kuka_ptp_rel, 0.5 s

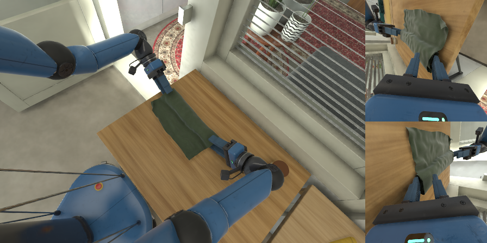R joints 13 31 42 55 -92 -21, 579 -144 32, 0 84 -55, 0 55 84, 34. L joints 13 31 43 55 -92 -20, 582 148 37, 0 -84 -55, 0 55 -84, 34. Torso joints 688. Base. Camera 293 -200 679, 35 27 -90, 76 -65 9

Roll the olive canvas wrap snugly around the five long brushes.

R: PTP_REL {A1 -0.95, A2 -0.88, A3 1.69, A4 0.29, A5 0.30, A6 1.14}
R: GRIP(36.8)
L: PTP_REL {A1 -0.68, A2 -0.37, A3 0.38, A4 0.19, A5 0.50, A6 0.42}
L: GRIP(31.9)
